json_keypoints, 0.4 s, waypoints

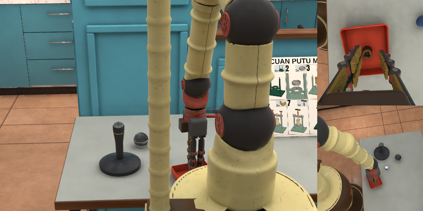R 398 81 49, 1 0 -100, 97 24 1, 38. Camera -925 199 855, 91 -1 -41, -1 -100 0
{"arm": {"points": [396.9, 81.3, 169.3, 369.6, 74.2, 49.1, 426.0, 88.4, 49.6]}}

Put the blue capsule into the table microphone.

{"arm": {"points": [409.7, 93.4, 210.7, 379.7, 84.3, 90.5, 441.5, 101.6, 90.9]}}
